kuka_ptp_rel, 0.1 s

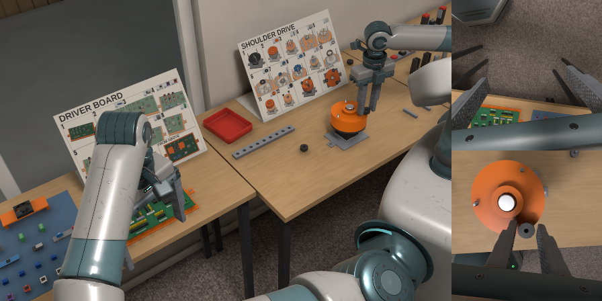R joints 56 88 -53 122 90 -94 -117, 417 -510 136, 0 0 -100, -49 -87 0, 33. L joints 121 65 -89 118 117 -109 58, 447 363 358, 0 0 -100, 0 100 0, 128. Torso joints 647. Base. Camera -40 654 1046, 51 -54 -66, -77 -63 -8

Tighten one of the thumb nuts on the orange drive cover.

R: PTP_REL {A1 -0.34, A2 0.09, A3 0.24, A4 0.09, A5 -0.09, A6 0.12, A7 -8.95}
